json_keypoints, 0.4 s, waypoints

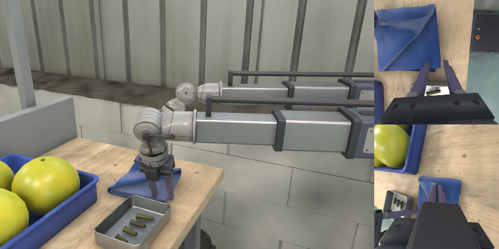R 816 240 970, 41 49 -77, 12 -87 -49, 3. L 694 326 928, 4 -32 -95, -99 -13 0, 35. Camera 349 963 1402, 37 -86 -35, -92 -40 1
{"right": {"points": [766.4, 181.6, 1062.7, 814.3, 250.3, 976.0, 817.0, 230.2, 964.6]}, "left": {"points": [689.0, 364.5, 1041.5, 666.2, 322.9, 927.9, 721.2, 330.0, 927.8]}}

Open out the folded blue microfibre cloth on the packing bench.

{"right": {"points": [766.4, 181.6, 1062.5, 814.6, 248.9, 975.0, 816.9, 231.6, 965.2]}, "left": {"points": [688.9, 361.3, 1041.4, 683.7, 324.0, 927.1, 703.6, 326.6, 927.1]}}
